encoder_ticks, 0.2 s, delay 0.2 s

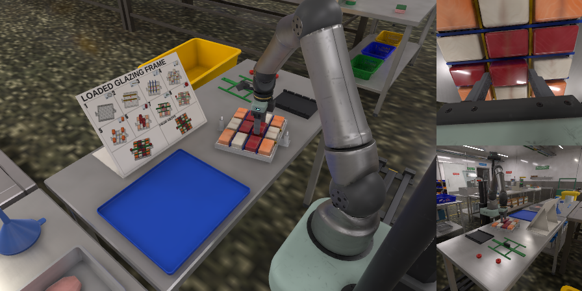R joints 22 31 -12 108 9 42 -57, 455 -260 60, 0 0 -100, 29 -96 0, 68. Torso joints 521. Base. Camera -8 547 749, 48 -58 -65, -78 -63 -1
2302,2400,1909,3282,2156,2523,1403,68,521,0,0,2048

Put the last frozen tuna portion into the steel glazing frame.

2306,2407,1912,3284,2159,2513,1399,66,521,0,0,2048
